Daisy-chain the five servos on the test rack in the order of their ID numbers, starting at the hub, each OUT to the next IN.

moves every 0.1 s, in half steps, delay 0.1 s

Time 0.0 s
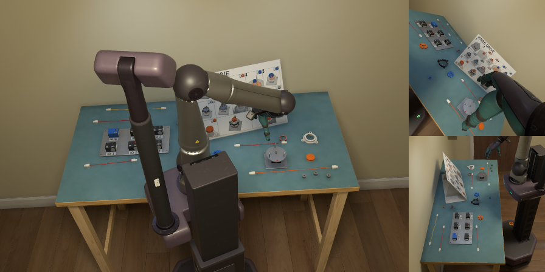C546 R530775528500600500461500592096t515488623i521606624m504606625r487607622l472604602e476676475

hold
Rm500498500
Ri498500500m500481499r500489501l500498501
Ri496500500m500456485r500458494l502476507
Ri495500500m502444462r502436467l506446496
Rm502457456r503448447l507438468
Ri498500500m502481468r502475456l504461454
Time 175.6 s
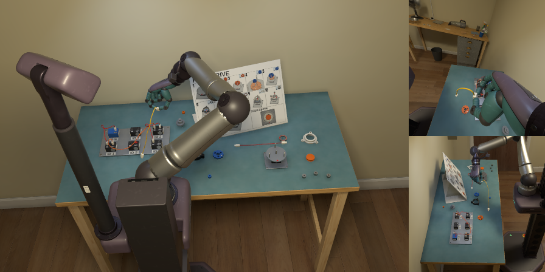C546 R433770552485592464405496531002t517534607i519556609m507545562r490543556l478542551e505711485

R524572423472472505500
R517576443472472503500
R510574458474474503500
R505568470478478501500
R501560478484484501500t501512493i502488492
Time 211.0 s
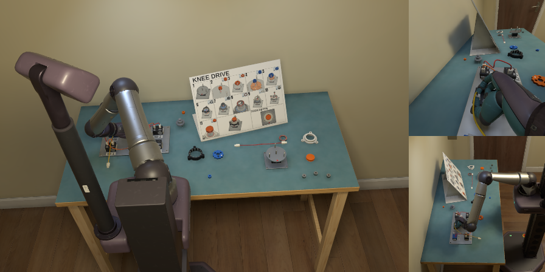C546 R389843602504575566600500494000t518535606i519554608m507545563r490542556l478542551e408738543

R500504498500496500500t502515492i503486491
R500506498500492500500t502519489i504482488
R500508498500482500500i504482487
R500510498500476500500
R500510498500488500500i504481487
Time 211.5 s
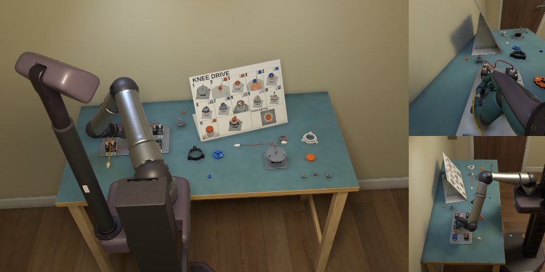C546 R389843602501575567600500500000t518535606i519554608m507545563r490542556l478542551e409738543

R498510496500506500500
R498508496498514500500t502520488
R498508496
hold
hold
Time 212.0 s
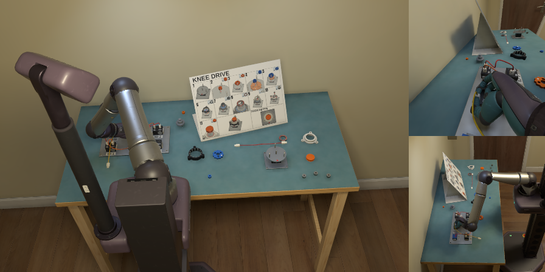C546 R389843602502575566600499498000t518535606i519554608m507545563r490542556l478542551e409738543

R498508498500514502500
R498508498500524502500
R498508498500510500500
R498510498500484500500
R500510498500462500500
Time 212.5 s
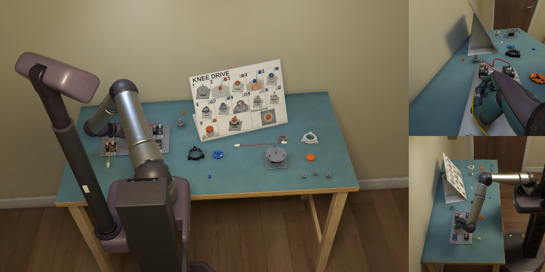C546 R389843602507575566600499491000t518536606i519554608m507545563r490542556l478542551e408740543

R500510496500458502500
R500512496500482500500
R498512496500510500500
R496512496500528500500
R496512496498528500500
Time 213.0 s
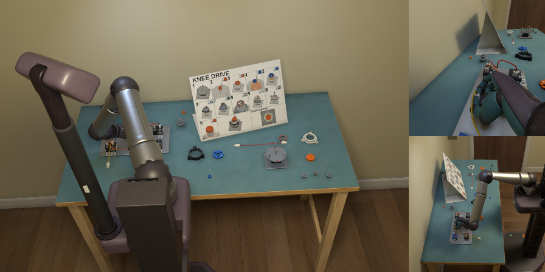C546 R389844602497574567600499506000t519536606i519554609m507545563r490542556l478542551e409737543

R498510498500510500500
R500508496500494502500
R500508496500488502500
hold
hold
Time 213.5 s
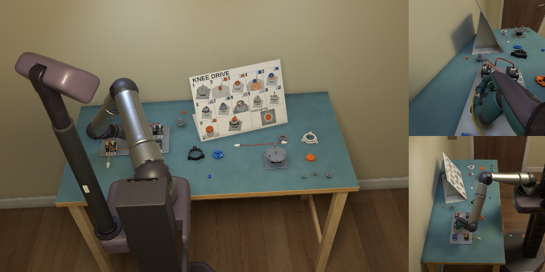C546 R389845602501574567600500499000t519536606i519554609m507545563r490542556l478542551e408739543

hold
R498504498
R498500498i504481486
Rt501513492i503487490m500500503r500500502l500499501
Rt500503498i500500496m499499506r500499504l501499502
Rt499495501i499509499m499499510r500498508l501498507
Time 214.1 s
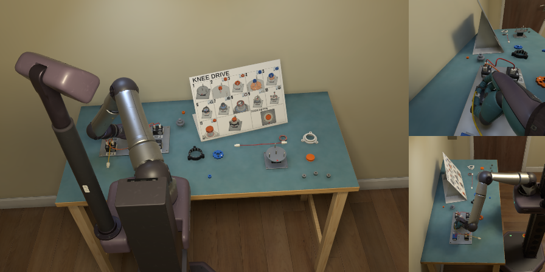C546 R389844602500575566600500500000t518536606i519554609m507545563r490542556l478542551e408738543

Rt499492502i499510499
R502498496t499491503i499510501m500500505l500499505
Rt499494501i499507500m500500502r500500502l500499502
Rt500499499i499504500r500500502
Rt500497499i499507500m500500501l500500501
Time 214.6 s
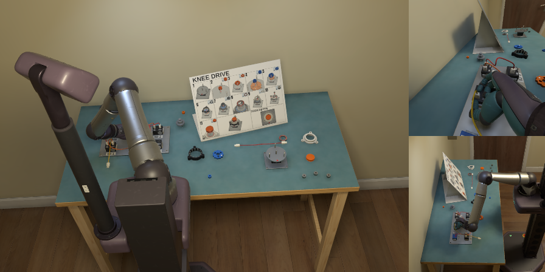C546 R388845602500575566600500500012t517528608i518566607m506544573r490540565l478539559e408738543

R502496498
R502494498i499505501
hold
R502494498i500497501
hold
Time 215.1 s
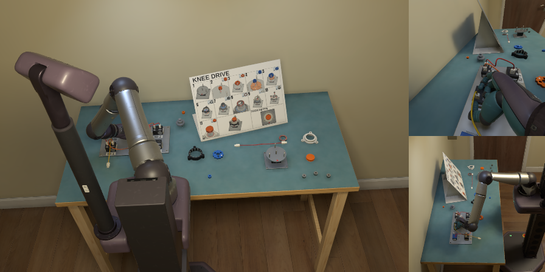C546 R388844602500575566600500500018t517525607i517573608m506544574r490540566l478539560e408738543

Ri501496500
hold
hold
R502492492t500501499i500498499l501500500
R505486486t500504498i501495498m500500498r500500498l501500499
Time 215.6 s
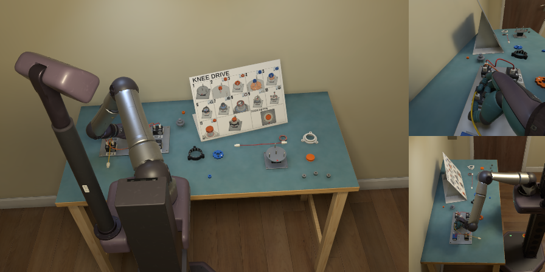C546 R388844602500575566600500500016t517525607i517568608m506544574r490540566l478539560e409738543

R507476476t500501499i500498499m501500500r501500500l501500500
R511468471498500500500t500505499i501495498m500500498r500500498l500500498
R514454465492500498500t500500501i500499500m500500501r500500501l500500501
R514446461484500495500i500502501
R499450450474500495500i499503502
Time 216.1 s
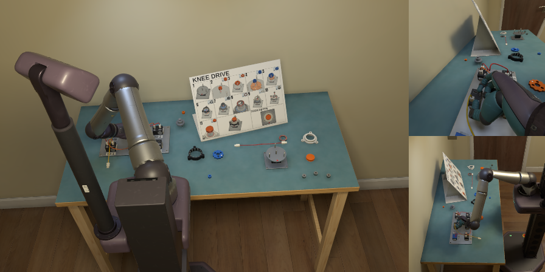C546 R389840598500575566600500500010t517529605i518564606m506544573r490540565l479539558e410732542

R477464439464500492500
R461478430456500492500
R454488426452500490500
R452494421452502492500
R450498421452502490500
